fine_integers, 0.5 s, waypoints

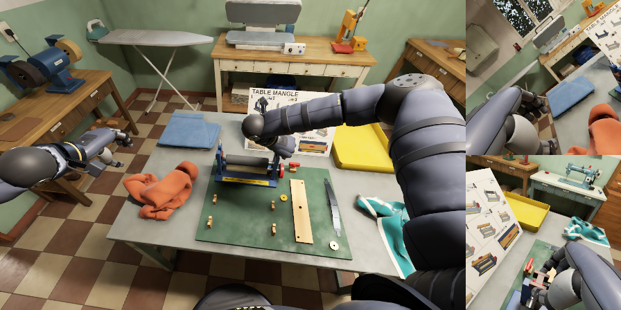R 559 -270 199, 39 -12 -91, -31 -95 -1, 12, tips 15 28 124, 15 64 125, 6 45 62, -10 43 56, -22 42 51. L 535 235 302, 33 -11 -94, -89 31 -35, 44, tips 15 -17 125, 21 -77 126, 4 -76 125, -12 -77 122, -27 -79 109. Base. Camera 127 -14 708, 64 -12 -76, -18 -98 0
55902,-26975,19946,29794,-4689,6357,1190,1478,2780,12449,1501,6445,12516,646,4495,6217,-980,4261,5603,-2207,4153,5060,53527,23501,30234,-16826,23700,-4217,4414,1465,-1737,12454,2090,-7659,12578,397,-7644,12528,-1238,-7710,12174,-2731,-7884,10935,0,0,0

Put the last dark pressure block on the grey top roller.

55840,-26880,16877,29350,-4615,7684,0,1597,4370,12028,1778,4814,11978,645,4501,6215,-988,4275,5595,-2181,4155,5047,53569,23549,30237,-16825,23701,-4219,4414,1458,-1762,12487,2090,-7710,12538,394,-7639,12532,-1243,-7771,12168,-2740,-7845,10937,41,0,-4
